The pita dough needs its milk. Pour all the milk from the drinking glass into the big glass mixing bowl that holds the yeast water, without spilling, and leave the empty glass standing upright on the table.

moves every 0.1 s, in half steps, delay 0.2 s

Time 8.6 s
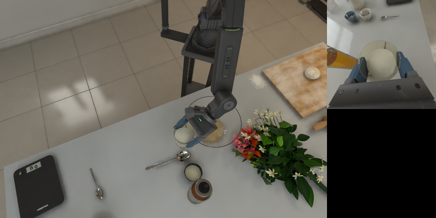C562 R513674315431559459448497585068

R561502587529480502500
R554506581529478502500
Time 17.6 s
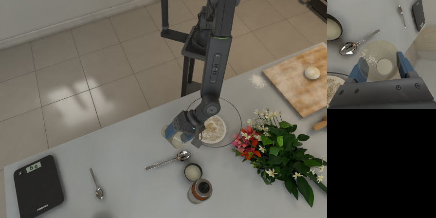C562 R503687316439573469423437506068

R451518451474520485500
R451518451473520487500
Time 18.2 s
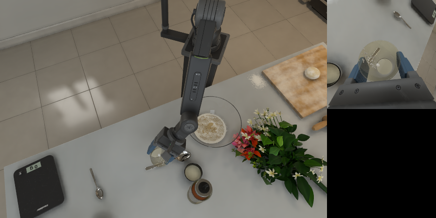C562 R487693301443573462419458541068

R453512451470520492500
R455512450470520492500
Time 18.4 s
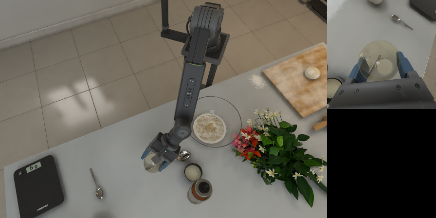C562 R482695295442571459422466552068

R455512452470520492500
R453514453468518495500
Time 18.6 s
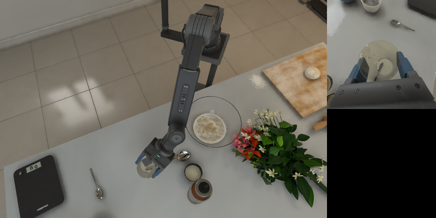C562 R477697290441568456425475561068

R454518457468518495500
R460528468475512497500
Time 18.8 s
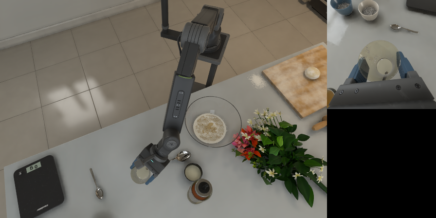C562 R472698285440565453429485569068

R471538478485506499500
R483536487494500499500
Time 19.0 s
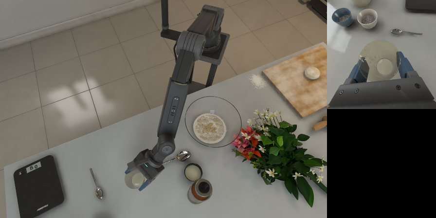C562 R466700280438561450434494575068

R495526495
R500516498
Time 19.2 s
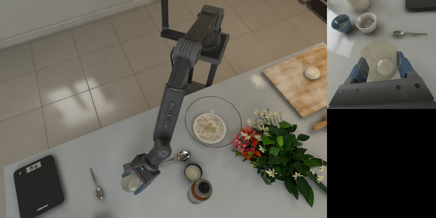C562 R464703278437558448436499577068

R500510500500498500527
hold
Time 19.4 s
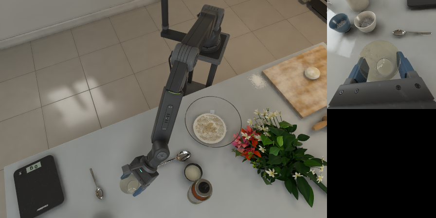C562 R462707277438558447435500576068

R502500500
hold
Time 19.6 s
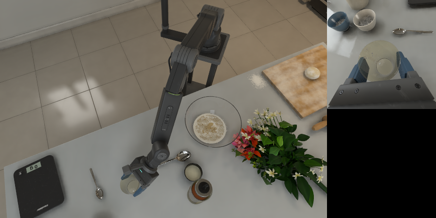C562 R462709277438558447435500576068

hold
R500502500
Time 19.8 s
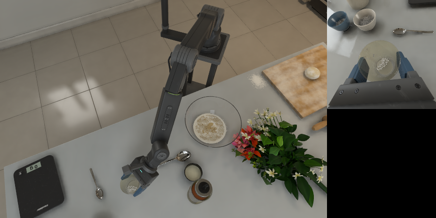C562 R462709277438558447435500576068

hold
hold
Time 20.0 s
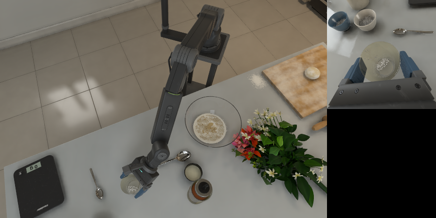C562 R462709277438558447435500576085

hold
hold
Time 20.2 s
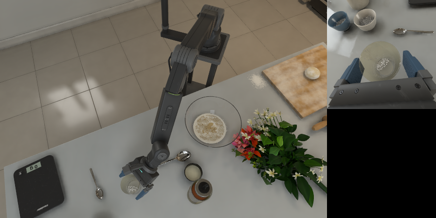C562 R462709277438558447435500576094

hold
R505492505
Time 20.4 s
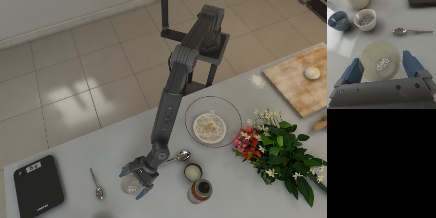C562 R462709277438558447435500576094

R513484512500502500500
R525466519500504500500
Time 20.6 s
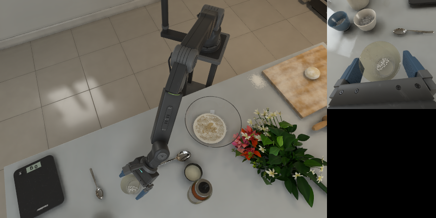C562 R462709277438558447435500576094

R536452525500506500500
R539438531500506502500
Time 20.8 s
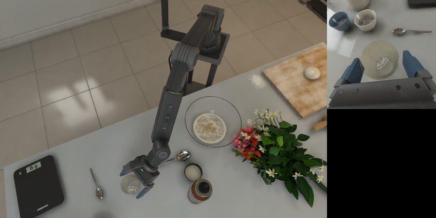C562 R463707278438558447435500576094

R540432532500504502500
R534432527498504500500
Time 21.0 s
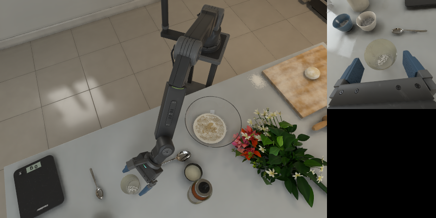C562 R467702281437558448437500577094

R527442521
R517458515498502500500
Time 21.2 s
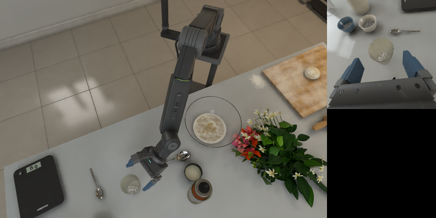C562 R470697284436557449438500578094

R512474508
R505488503
